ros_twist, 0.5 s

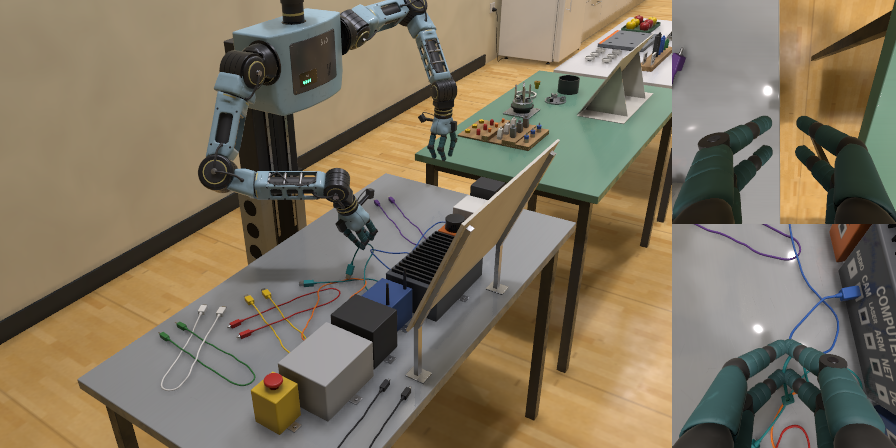R 378 -150 96, 7 40 -91, 99 -17 0, 0, tips 19 -3 131, 19 6 133, -19 5 132, -19 -4 131. L 297 419 121, 0 0 -100, 0 100 0, 24, tips 19 20 131, 19 -20 131, -19 -21 131, -19 21 131. Base. Camera 1326 -1433 1051, -55 68 -49, 79 61 -6

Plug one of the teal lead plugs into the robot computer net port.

right_twist: {linear: {x: -0.023, y: -0.004, z: -0.007}, angular: {x: -0.14, y: 0.05, z: -0.72}}
right_gripper: {position: 0.000}
right_thumb: {thumb_x: 0.000, thumb_y: 0.000, thumb_z: 0.000}
right_index: {index_x: 0.000, index_y: 0.000, index_z: 0.000}
right_middle: {middle_x: 0.000, middle_y: 0.000, middle_z: 0.000}
right_ring: {ring_x: 0.000, ring_y: 0.000, ring_z: 0.000}
left_twist: {linear: {x: 0.000, y: 0.000, z: 0.000}, angular: {x: 0.00, y: 0.00, z: 0.00}}
left_gripper: {position: 0.024}
left_thumb: {thumb_x: 0.000, thumb_y: 0.000, thumb_z: 0.000}
left_index: {index_x: 0.000, index_y: 0.000, index_z: 0.000}
left_middle: {middle_x: 0.000, middle_y: 0.000, middle_z: 0.000}
left_ring: {ring_x: 0.000, ring_y: 0.000, ring_z: 0.000}
cmd_vel: {linear: {x: 0.000, y: 0.000}, angular: {z: 0.000}}
